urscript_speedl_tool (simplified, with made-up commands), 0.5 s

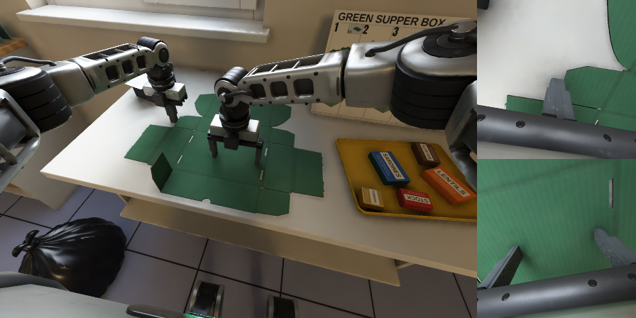R -8 412 348, 0 100 0, 97 0 -23, 109. L -216 415 517, -1 100 1, 97 1 -23, 0. Base. Camera 427, 0 77 64, 100 0 0

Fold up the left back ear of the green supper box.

right: speedl(in_tool([0.000, 0.000, 0.000, 0.00, 0.00, 0.00]), a=5)
right: rq_move(0)
left: speedl(in_tool([0.002, 0.012, -0.048, 0.00, 0.00, 0.00]), a=5)
left: rq_move(255)
set_base([0.000, 0.001, 0.002])
